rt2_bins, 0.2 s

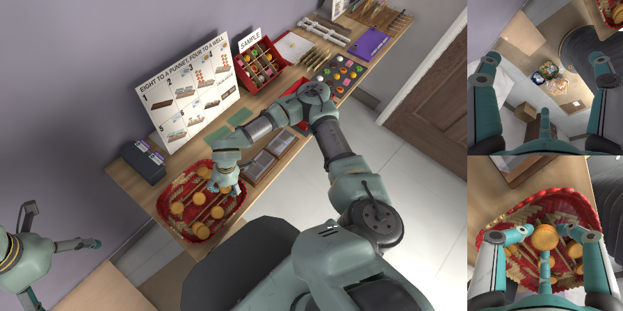R 405 -152 43, 0 -1 -100, -64 77 -1, 41, tips 0 -29 146, 25 14 146, -24 14 146. L 378 304 294, 0 0 -100, 0 -100 0, 142, tips 0 82 147, 71 -41 147, -71 -41 147. Base. Camera 109 100 873, 38 -37 -85, -63 -77 5

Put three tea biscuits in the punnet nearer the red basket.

0 128 128 133 128 128 128 207 128 128 128 128 128 128 128 128 128 128 128 128 128 128 128 0 128 128 128 128 128 128 128 128 128 128 128 128
